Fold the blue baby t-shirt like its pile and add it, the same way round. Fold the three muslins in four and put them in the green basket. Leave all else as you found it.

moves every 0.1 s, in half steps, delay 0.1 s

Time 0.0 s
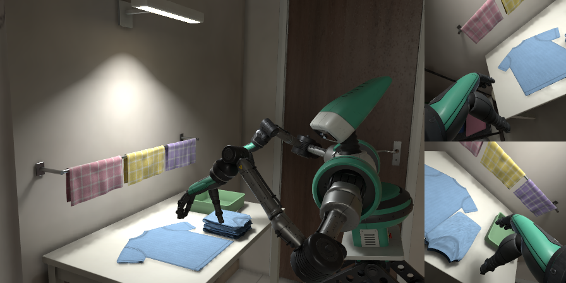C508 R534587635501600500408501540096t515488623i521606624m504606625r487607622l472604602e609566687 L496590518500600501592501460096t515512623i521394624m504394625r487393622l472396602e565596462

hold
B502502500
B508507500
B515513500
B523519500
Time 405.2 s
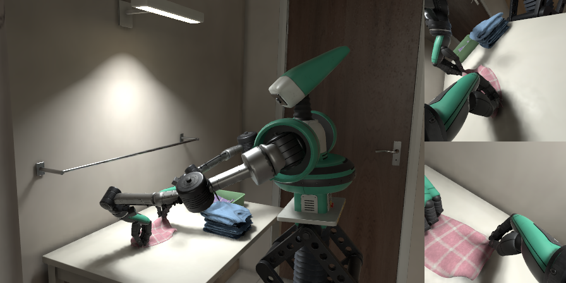C508 R453629622484598492412490547000t516541624i522551626m507550626r488547622l472549609e544561670 L440638578503600503429505430000t513457621i516444624m504448622r487447622l472445609e490575526

Ll500502500
Lt505472484i499521491r500502500
Lt504483490i495512495m500506498r500502500l500502500
Lt503489494i496508497
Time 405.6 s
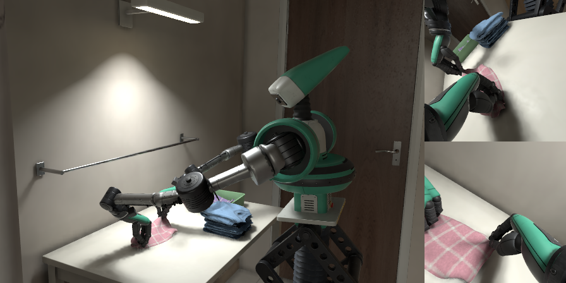C508 R453629623484598492412490547000t516541624i522551626m507550626r488547622l472549609e544561670 L440639578503600503429505430000t516441615i524455621m504451622r487449622l472447610e490575526

Lt500518510i499494504m500497504r500503500l500503500
L500500500t501516509i500497503m501500503
L498494499500498500500t500514508i497499502m500501503
L498496499t501511506i498502499m500502501
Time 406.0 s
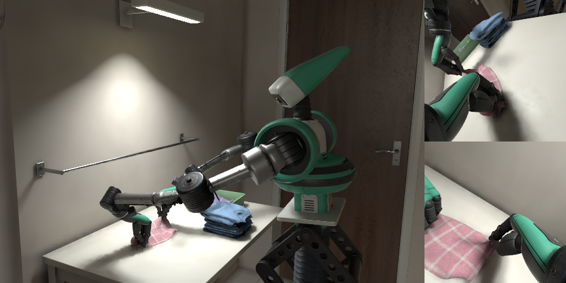C508 R453629623484598492412490547000t516541624i522551626m507550626r488547622l472549609e544561670 L440638578503600503429505430000t514443618i523451625m504452624r487452622l472450610e490575526

L500498500500498500500t501510506i499504499
hold
Lt501508504i499503499
Lt503495497i497514494m501506497
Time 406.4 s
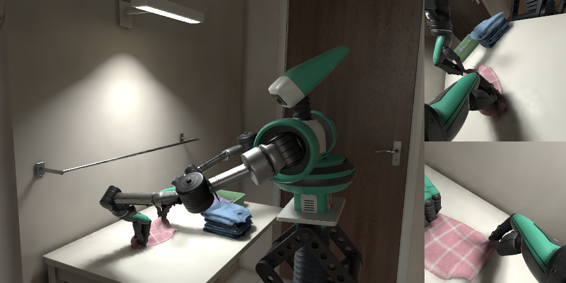C508 R453629623484598492412490547000t516541624i522551626m507550626r488547622l472549609e544561670 L440638578503600503429505429000t514443621i523447626m503452626r487453622l472451610e490575525

Lt505480489i496522490m502510495
Lt506473483i495526487m502511493
hold
Lt507475485m503510494
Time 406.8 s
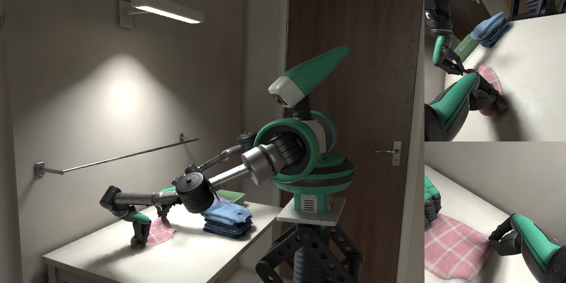C508 R453629623484598492412490547000t516541624i522551626m507550626r488547622l472549609e544561670 L440638578503600503430505429000t513442620i522451625m502454625r487453622l472451610e490575525

Li496521489
Lt507477485
hold
Lt507477485
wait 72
L500498500t507480487i496520490m502508495r500499500l500499500
L500496500t505496497i498507497m501499499r499492501l498492501
L498494499t503520504i499489500m500483501r499483501l498483501
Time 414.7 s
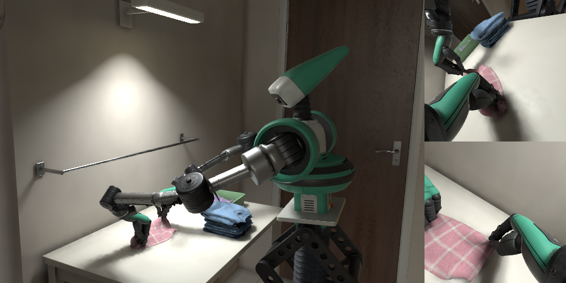C508 R453629623484598492412490547000t516541624i522551626m507550626r488547622l472549609e544561670 L440637578503600503430505429000t514439619i522451625m504455624r487452622l472450610e490575525

L498492499t501539506i500479501m500475502r500474501l500477500
L498490499500498500500i500480501m499479503r501482500l501484499
L497488500i500482502m500484503r501491499l501492499
L496486499500498500500t502530506i500482502m501488501l501496499
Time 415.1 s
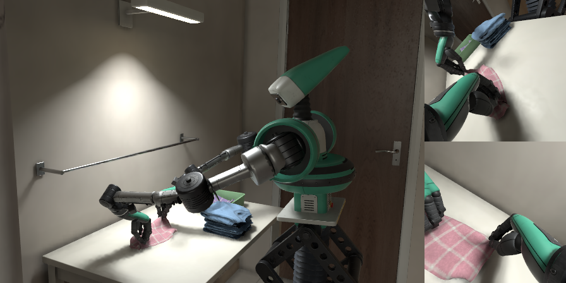C508 R453629623484598492412490547000t516541624i522551626m507550626r488547622l472549609e544561670 L439636578503600503430505429012t514463622i522437625m503435625r487427623l472427610e490575524

L497484497i499494500m501494500r500499499
L497484497500498500500t500503500i499496500
L497484497
L497482497500498500500
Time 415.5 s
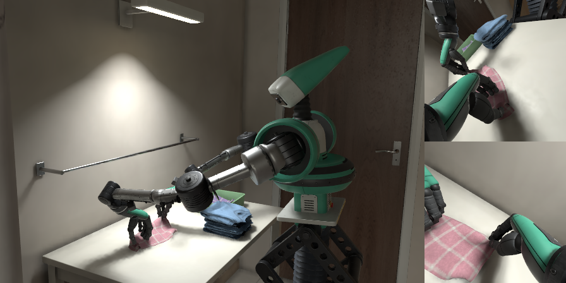C508 R453629623484598492412490547000t516541624i522551626m507550626r488547622l472549609e544561670 L438633577503600503431505428037t515480624i521428625m504427625r487426621l473424609e490574523

L498482496500498500500
L498486496
L497488497501498498500
hold
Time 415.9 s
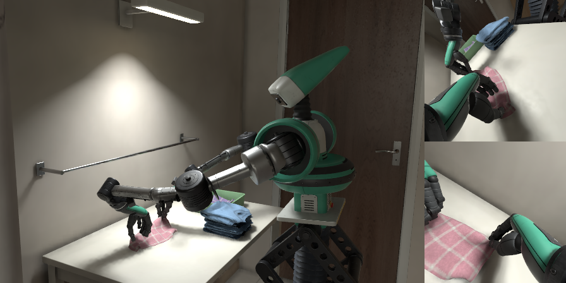C508 R453629623484598492412490547000t516541624i522551626m507550626r488547622l472549609e544561670 L438630576503600503432505427037t515480624i521427625m504427625r487426621l473424609e489573522

hold
hold
L501504498t500505500i500495500m500495500r500495500l500495500
L503510500499502502500
L506516500
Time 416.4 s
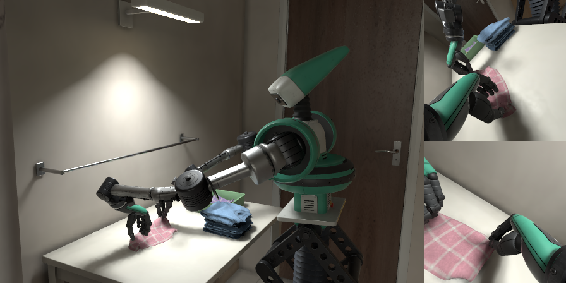C508 R453629623484598492412490547000t516541624i522551626m507550626r488547622l472549609e544561670 L438629576504600504432505427039t515480624i521426625m504426625r487425621l473423609e489573522

L507520501500504500500r500499500
L506522500
L506522502500504500500
L507522501
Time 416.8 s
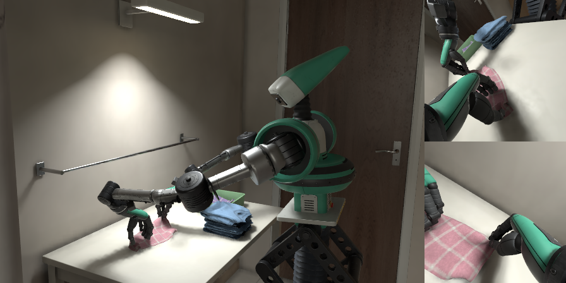C508 R453629623484598492412490547000t516541624i522551626m507550626r488547622l472549609e544561670 L439634576504600504430505428047t515484624i521422625m504422625r487422621l473420609e490574523

L507522501500504500500
L506518500
L504514501
Lt500499500
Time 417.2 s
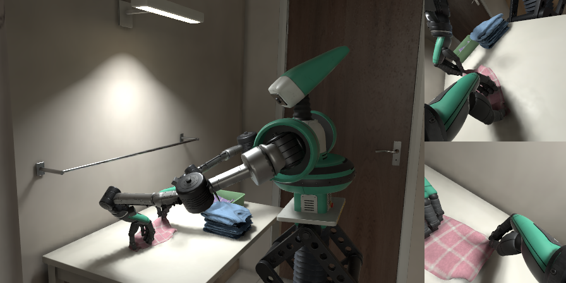C508 R453629623484598492412490547000t516541624i522551626m507550626r488547622l472549609e544561670 L440638577504600504429505430048t515485624i521422625m504422625r487422621l473420609e490575524

hold
Lt501498500
hold
Lt501497500i500502500m500503500r500503500l500503500
Lt500495500i500505500m500505500r500505500l500505500
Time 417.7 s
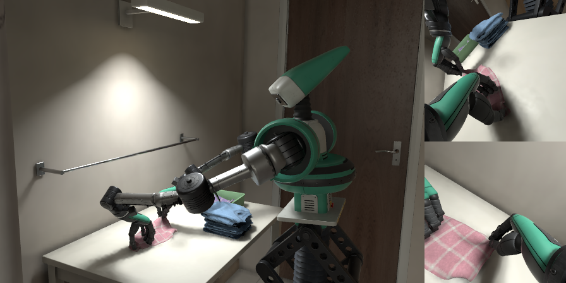C508 R453629623484598492412490547000t516541624i522551626m507550626r488547622l472549609e544561670 L440638577503600503429504430048t515485624i521422625m504422625r487422621l473420609e490575524

Lm500505500r500505500l500505500
Li500505500m500505500r500505500l500505500
Li500505500m500505500r500505500l500505500
Lt501495500i500505500m500505500r500505500l500505500
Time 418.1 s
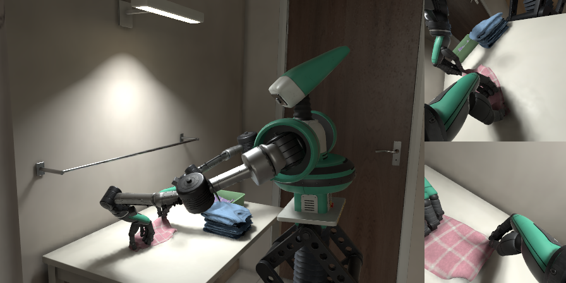C508 R453629622484598492412490547000t516541624i522551626m507550626r488547622l472549609e544561670 L440638577503600503429504430040t514484624i521428625m504429625r487428621l473426609e490575524

Lt501500500i500505500m500505500r500505500l500505500
Li500505500m500505500r500505500l500505500
Li500505500m500505500r500505500l500505500
Li500505500m500505500r500505500l500505500
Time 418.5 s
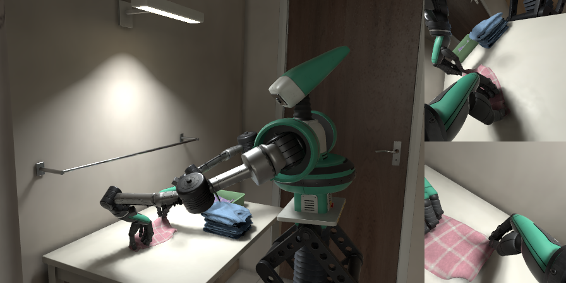C508 R453629623484598492412490547000t516541624i522551626m507550626r488547622l472549609e544561670 L440638577503600503429504430035t515484624i521434625m504435625r487434621l473432609e490575524

Li500505500m500505500r500505500l500505500
Li500505500m500505500r500505500l500505500
Li500505500m500505500r500505500l500505500
Li500505500m500506500r500505500l500505500
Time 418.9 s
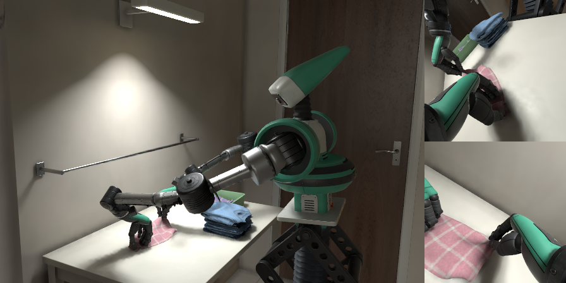C508 R453629623484598492412490547000t516541624i522551626m507550626r488547622l472549609e544561670 L440638577503600503429504430029t515485624i521440625m504441626r487440622l473438609e490575524

Li500506500m500506500r500505500l500505500
Li500506500m500506500r500505500l500505500
Li500506499m500506499r500505500l500505500
Li500507498m500506499r500505500l500505500
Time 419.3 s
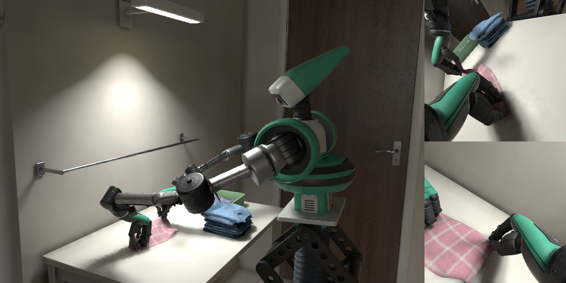C508 R453629623484598492412490547000t516541624i522551626m507550626r488547622l472549609e544561670 L440638577503600503429504430022t515485624i521447626m504449626r487447622l473445609e490575524

Lt500492500i500502499m500501499r500505500l500505500
Lt501486499i500503499m500501499
Lt501481497i499505498m500502498
Lt502482497i499507498m500504499
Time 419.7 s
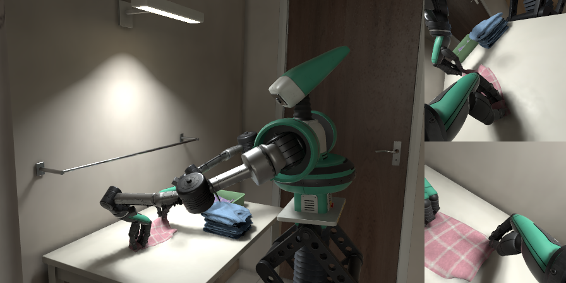C508 R453629622484598492412490547000t516541624i522551626m507550626r488547622l472549609e544561670 L440638577503600503429504430010t514478624i521452624m504452624r487453622l473451609e490575524

Lt502486497i499508497m500504499
Lt502490499i500507498
Lt501489498
Lt501488497i499506497
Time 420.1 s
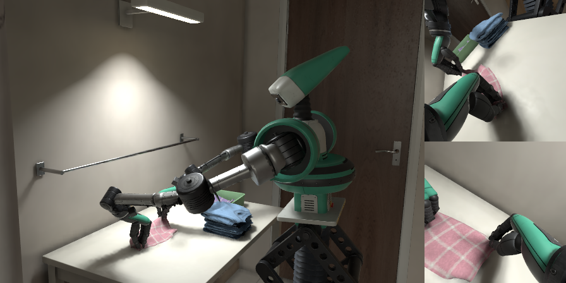C508 R453629623484598492412490547000t516541624i522551626m507550626r488547622l472549609e544561670 L440638577503600503429505430000t515470623i521455624m504455624r487453622l473451609e490576524

Lt501488497m501503499
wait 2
L501504498
L501502498
L500500500
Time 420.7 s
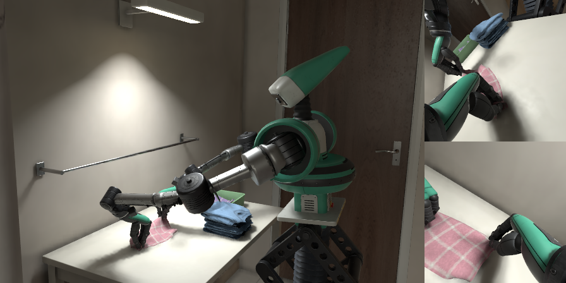C508 R453629623484598492412490547000t516541624i522551626m507550626r488547622l472549609e544561670 L440638577503600504429505430000t515470623i521456623m504455624r487453622l473451609e490576524

L500496500
L500492500
L498488499
L498486499
